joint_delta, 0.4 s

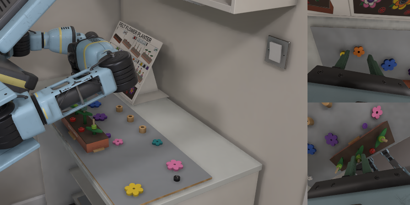R joints 136 14 -99 101 -76 82 -65, 449 0 125, -1 0 -100, -50 -87 0, 17. L joints 121 28 -96 52 94 -85 3, 673 285 50, 0 0 -100, -35 -94 0, 54. Torso joints 355. Base. Camera -214 -1161 784, 59 68 -44, 76 -65 1

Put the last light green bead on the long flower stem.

R491498490501490488502495 L499500500499500501500500 T501 B500500500
